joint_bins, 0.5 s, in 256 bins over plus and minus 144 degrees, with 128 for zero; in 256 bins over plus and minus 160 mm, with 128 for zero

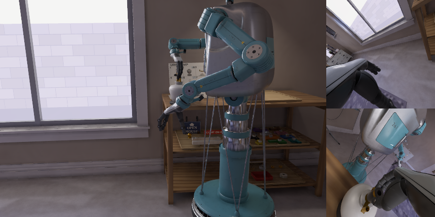R joints 79 38 -76 78 113 -93 -93, 461 -189 951, 0 -1 -100, -68 74 -1, 21, tips 15 27 124, 24 62 125, 6 63 125. L joints -56 22 21 126 34 -31 -5, 179 374 748, 0 0 -100, -100 0 0, 96, tips 15 12 123, 21 -106 124, 4 -106 125. Torso joints 322. Base. Camera -387 1330 1097, 53 -82 -22, -84 -54 -2

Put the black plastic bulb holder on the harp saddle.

126 132 130 133 127 136 139 18 128 128 128 128 128 128 128 128 128 128 128 128 128 128 128 128 255 128 128 128 128 128 128 128 128 128 128 128 128 128
